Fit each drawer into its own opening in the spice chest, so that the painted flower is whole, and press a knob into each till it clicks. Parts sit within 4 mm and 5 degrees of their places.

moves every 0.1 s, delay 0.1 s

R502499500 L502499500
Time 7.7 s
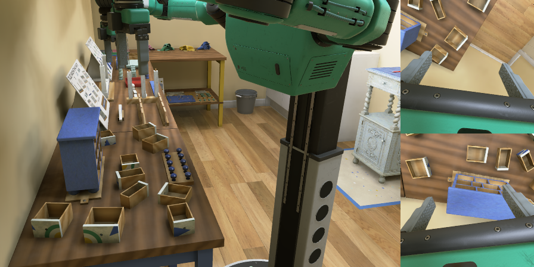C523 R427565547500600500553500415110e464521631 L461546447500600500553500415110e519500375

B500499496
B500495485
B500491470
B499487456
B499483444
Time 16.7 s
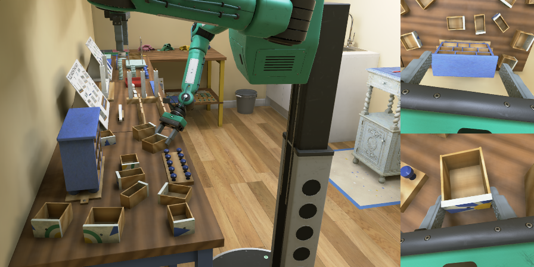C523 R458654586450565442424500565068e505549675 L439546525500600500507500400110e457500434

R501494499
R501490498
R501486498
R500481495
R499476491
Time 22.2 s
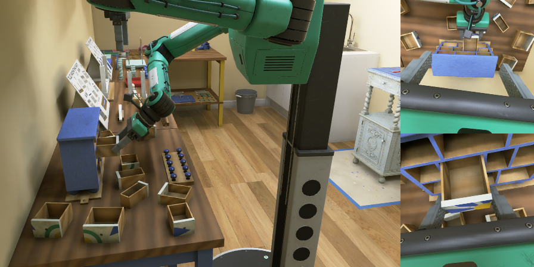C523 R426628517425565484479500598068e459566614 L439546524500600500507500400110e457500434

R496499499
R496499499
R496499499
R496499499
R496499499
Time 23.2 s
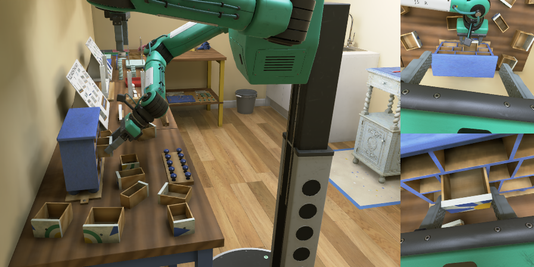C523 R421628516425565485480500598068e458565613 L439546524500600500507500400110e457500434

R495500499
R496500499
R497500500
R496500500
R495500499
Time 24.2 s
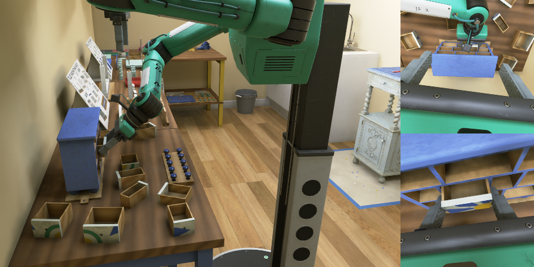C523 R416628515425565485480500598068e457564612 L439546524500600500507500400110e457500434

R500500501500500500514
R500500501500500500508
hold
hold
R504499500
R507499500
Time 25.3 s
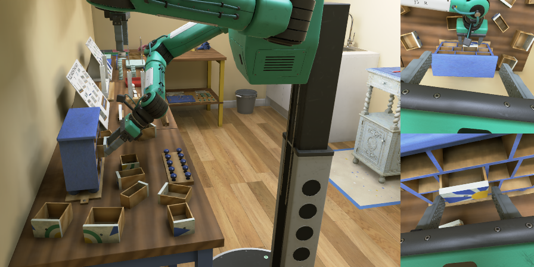C523 R421629516425565485480500598076e458566614 L439546524500600500507500400110e457500434

R504499500
hold
hold
R501499500500500500464
hold
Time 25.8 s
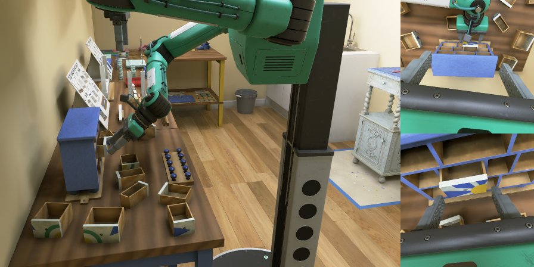C523 R423629517425565485480500598076e459566614 L439546524500600500507500400110e457500434

hold
hold
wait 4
R501499499
R500499499
R498499499
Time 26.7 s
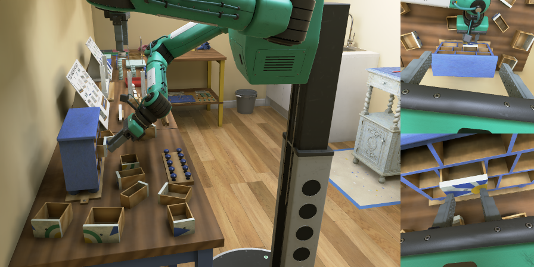C523 R423629517425565485480500598040e459566614 L439546524500600500507500400110e457500434

R497499499
R496498499
R496498499
R496498499
R496498498
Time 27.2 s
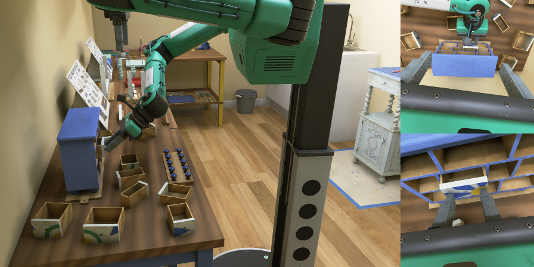C523 R421628516425565485480500598040e458566613 L439546524500600500507500400110e457500434

R496498498
R497499498
R497499499
R496499499
R496499499
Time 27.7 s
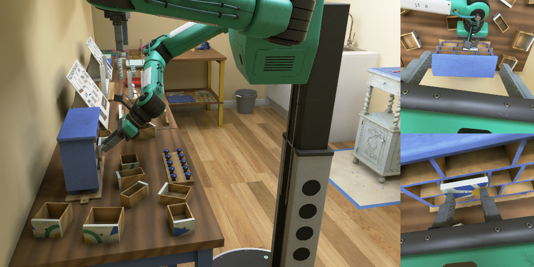C523 R419628515425565485480500598040e458565613 L439546524500600500507500400110e457500434

R496499499
R496498499
R496498499e497496497
R497499499e497496497
R497499499
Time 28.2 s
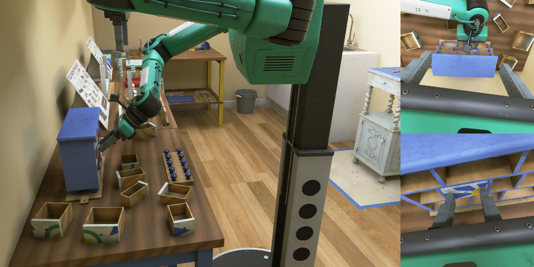C523 R416628515425565485480500598040e457564612 L439546524500600500507500400110e457500434

R497499499
R501499500
hold
hold
hold
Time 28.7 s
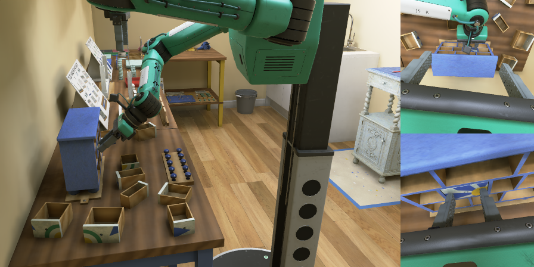C523 R415628515425565485480500598040e457563612 L439546524500600500507500400110e457500434

hold
hold
R503499501
R506499502
R509499503500501500500
R511500505500501499503
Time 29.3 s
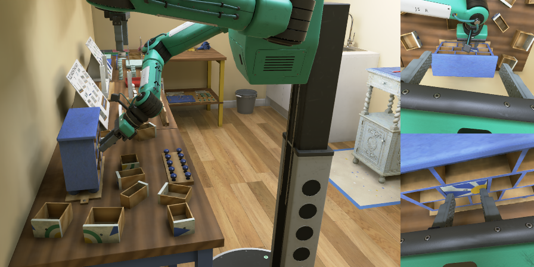C523 R417628515425565485480500598040e457564612 L439546524500600500507500400110e457500434

R513500510500502498500
R513500516500504497505
R512501523500507496500
R510503530500509495508
R507503536499510493500
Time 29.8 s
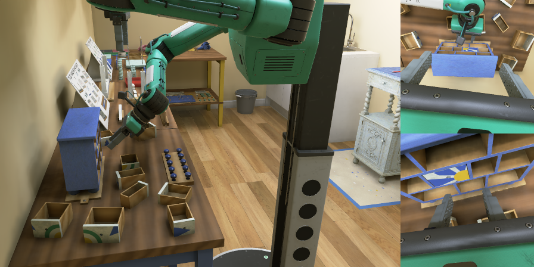C523 R423628524428569491488501599056e459565617 L439546524500600500507500400110e457500434

R504502540499512492508
R502502543500513491500
R502501544500514491508
R501502543500514491500
R500502542500514491507
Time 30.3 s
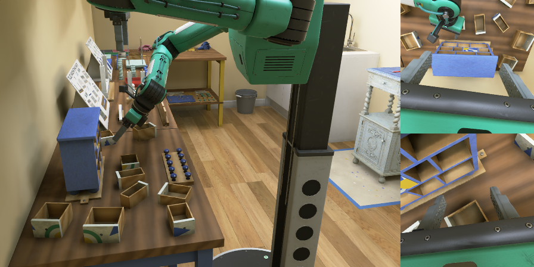C523 R424630547439579505512503599072e465563632 L439546525500600500507500400110e457500434

R497502540499514491500e508490521
R495501537498515492506
R493501533498515493500
R492503530498515493505
R490503527497515494500
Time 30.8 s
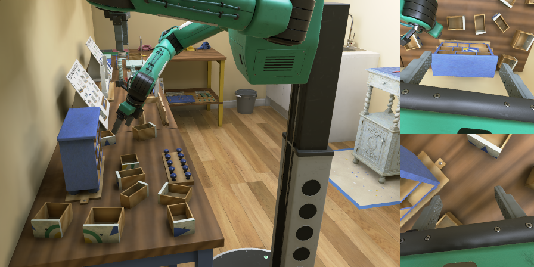C523 R422631567455588517539502592090e470558643 L439546525500600500507500400110e457500434

R488503524497515495505
R486503523497515495500
R486503522496516495505
R486503521496516495500
R486504520497515495504
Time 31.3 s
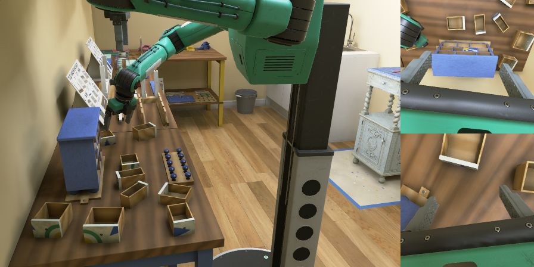C523 R414634581470593521564503577100e473557648 L439546525500600500507500400110e457500434

R486505519497514496500
R486506516497514496503
R485507512497513497500
R485509507498511498500
R486509503499509498500
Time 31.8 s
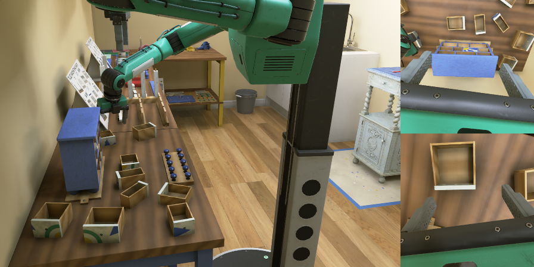C523 R406638590483596522582501557107e473558647 L439546525500600500507500400110e457500434

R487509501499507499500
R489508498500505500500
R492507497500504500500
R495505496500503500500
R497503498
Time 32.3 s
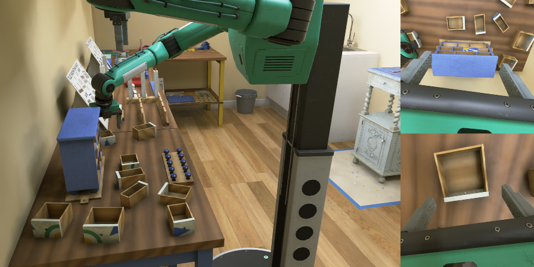C523 R399643590488597522588500548107e470561641 L439546525500600500507500400110e457500434

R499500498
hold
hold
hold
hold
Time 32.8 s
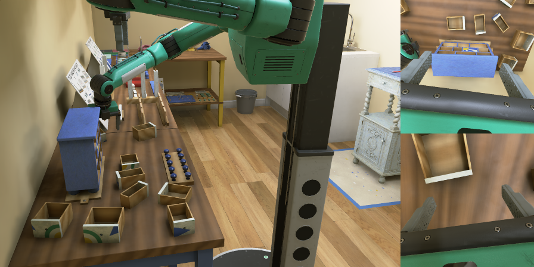C523 R399644589488597522588500547107e469562639 L439546525500600500507500400110e457500434

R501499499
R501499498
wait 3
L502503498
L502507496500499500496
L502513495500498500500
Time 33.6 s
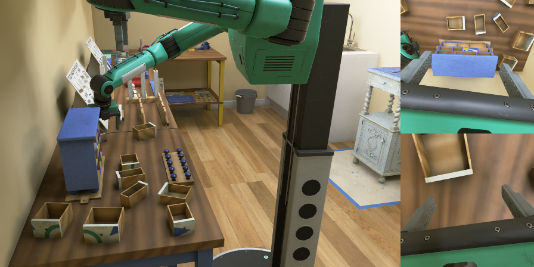C523 R399644589488597522588500547107e469562639 L439547525500600500507500400110e457500434

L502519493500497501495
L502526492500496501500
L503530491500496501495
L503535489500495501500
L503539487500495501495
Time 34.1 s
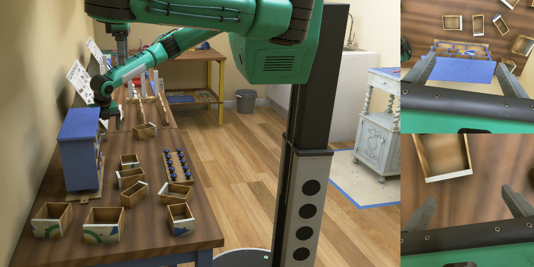C523 R399644589488597522588500547107e469562639 L440559521499600500513500401097e457507430

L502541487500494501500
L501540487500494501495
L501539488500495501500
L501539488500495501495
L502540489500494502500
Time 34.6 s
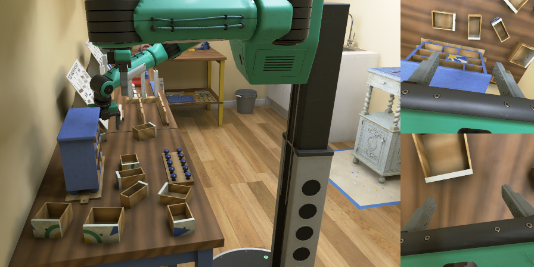C523 R399644589488597522588500547107e469562639 L440581515498600499523500403087e459519424

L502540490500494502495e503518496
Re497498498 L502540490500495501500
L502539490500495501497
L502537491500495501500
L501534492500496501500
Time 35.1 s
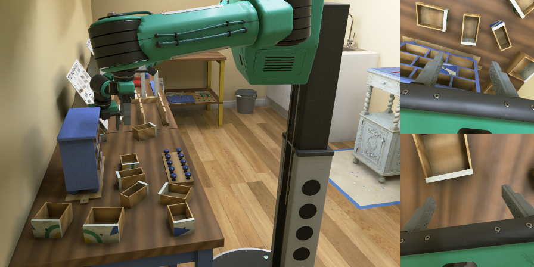C523 R398644589488597522588500547107e468561639 L440603510496600499533500406074e461529421

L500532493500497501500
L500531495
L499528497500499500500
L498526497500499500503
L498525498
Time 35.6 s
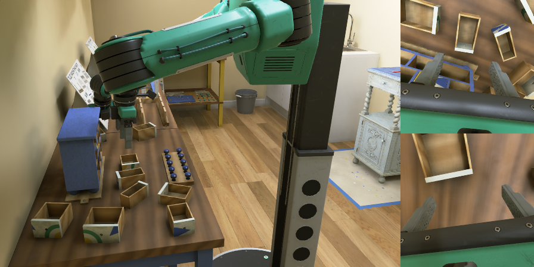C523 R399644589488597522588500547107e468561639 L439621507495600498538500407074e463539421

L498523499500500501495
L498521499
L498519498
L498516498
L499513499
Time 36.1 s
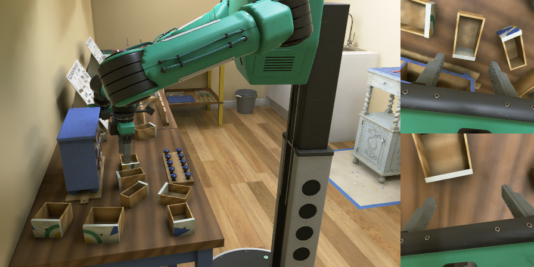C523 R399644589488597522588500547107e468561639 L438634506495600498538500408072e464546423

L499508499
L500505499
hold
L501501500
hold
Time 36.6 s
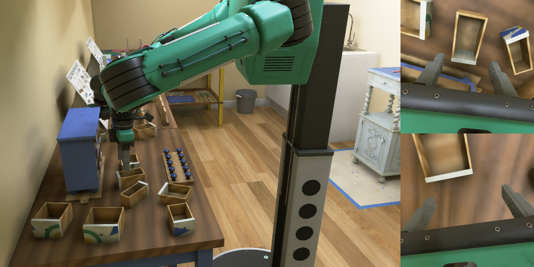C523 R399644589488597522588500547107e468561639 L437639506495600498538500408072e464548424

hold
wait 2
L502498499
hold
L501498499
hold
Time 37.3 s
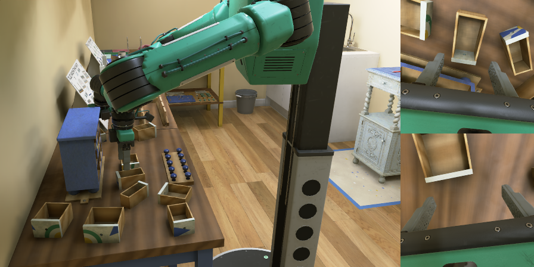C523 R399644589488597522588500547107e468561639 L437639506495600498538500408072e464548424

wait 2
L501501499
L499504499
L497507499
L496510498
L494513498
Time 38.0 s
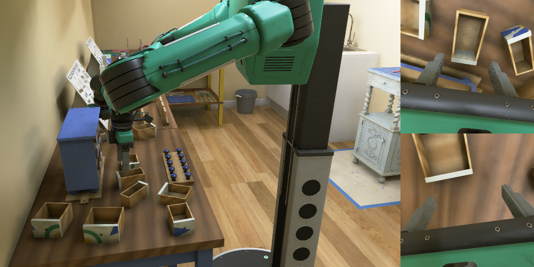C523 R399644589488597522588500547107e468561639 L436640505495600498538500408072e464549425

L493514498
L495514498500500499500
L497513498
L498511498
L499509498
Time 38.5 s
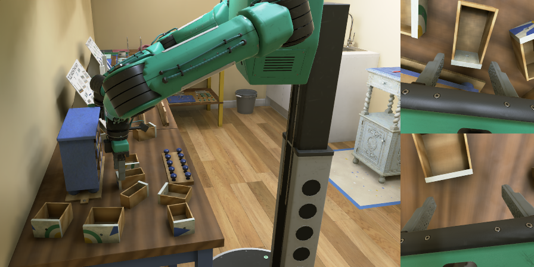C523 R399644589488597522588500547107e468561639 L433648505496600498538500408072e465553427

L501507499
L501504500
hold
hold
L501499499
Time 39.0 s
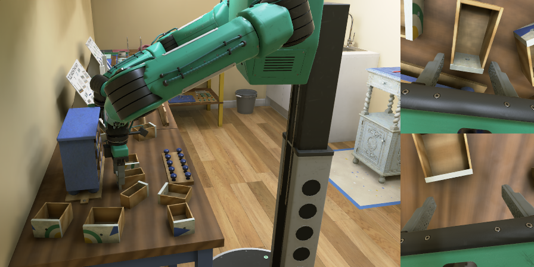C523 R399644589488597522588500547107e468561639 L432652505496600498538500408072e465555428

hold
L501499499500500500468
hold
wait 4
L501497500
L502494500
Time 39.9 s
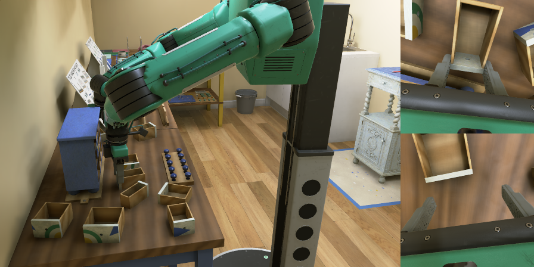C523 R399644589488597522588500547107e468561639 L432652504496600498538500408050e465555428

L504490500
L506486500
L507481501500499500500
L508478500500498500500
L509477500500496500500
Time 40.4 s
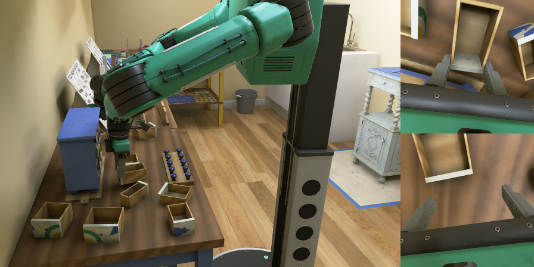C523 R399644589488597522588500547107e468561639 L434646505496600498539500408050e465552426

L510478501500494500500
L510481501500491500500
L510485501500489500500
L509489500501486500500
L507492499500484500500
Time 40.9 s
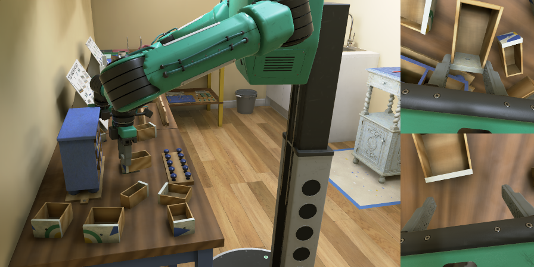C523 R399644589488597522588500547107e468561639 L438635505496600497551500414050e465548423

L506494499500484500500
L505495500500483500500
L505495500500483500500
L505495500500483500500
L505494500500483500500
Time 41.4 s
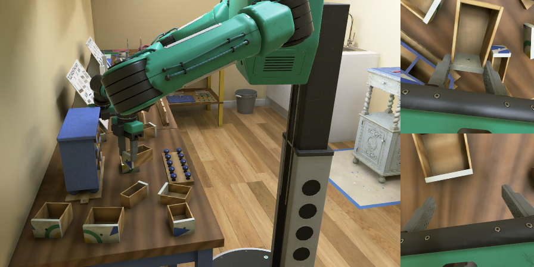C523 R399644589488597522588500547107e468561639 L441632505497600496575500434050e466549422

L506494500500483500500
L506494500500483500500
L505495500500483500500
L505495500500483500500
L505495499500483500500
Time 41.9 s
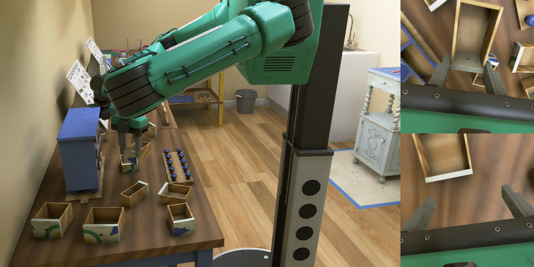C523 R399644589488597522588500547107e468561639 L443630506498600495592500462050e467551421

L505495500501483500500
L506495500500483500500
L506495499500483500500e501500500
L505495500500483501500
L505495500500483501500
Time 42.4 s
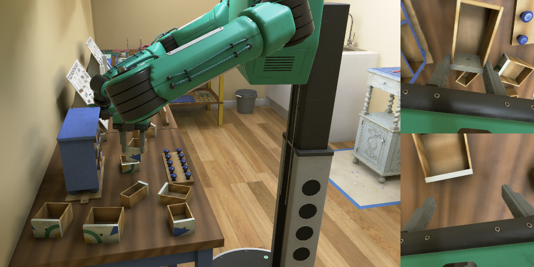C523 R399644589488597522588500547107e468561639 L446627506500600495600500493050e468553420

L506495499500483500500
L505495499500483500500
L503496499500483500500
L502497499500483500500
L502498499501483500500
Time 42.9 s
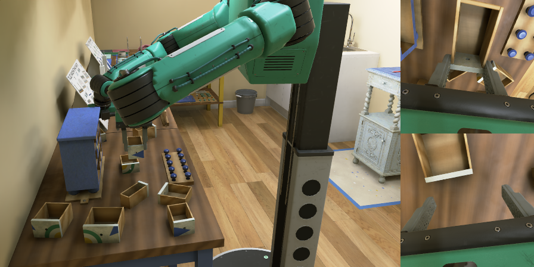C523 R399644589488597522588500547107e468561639 L448625506501600495597500526050e469554419

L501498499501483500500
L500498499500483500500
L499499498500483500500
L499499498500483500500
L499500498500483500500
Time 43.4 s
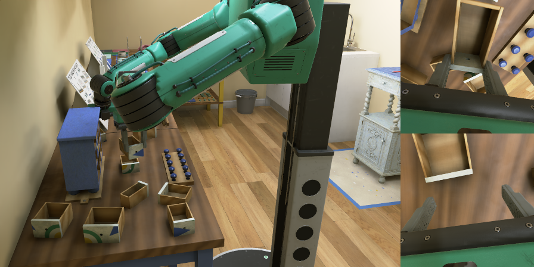C523 R399644589488597522588500547107e468561639 L447625505503600496583500555050e471557418

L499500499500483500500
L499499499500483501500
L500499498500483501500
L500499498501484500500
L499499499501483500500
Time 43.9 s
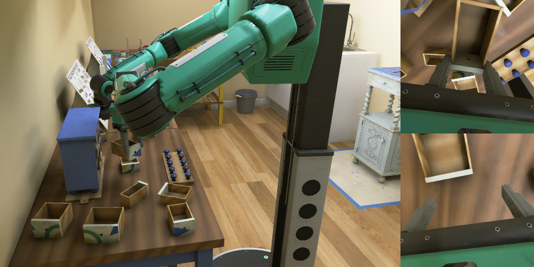C523 R399644589488597522588500547107e468561639 L446625505503600497561500579050e472560418

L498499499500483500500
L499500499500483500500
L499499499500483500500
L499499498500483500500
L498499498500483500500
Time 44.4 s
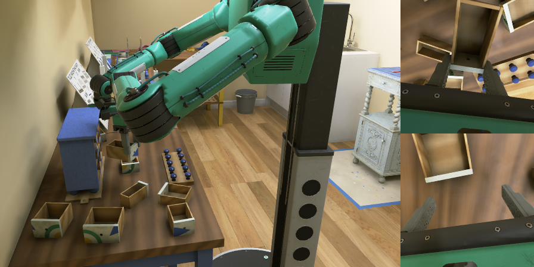C523 R399644589488597522588500547107e468561639 L445625504504600499532499595050e474562417

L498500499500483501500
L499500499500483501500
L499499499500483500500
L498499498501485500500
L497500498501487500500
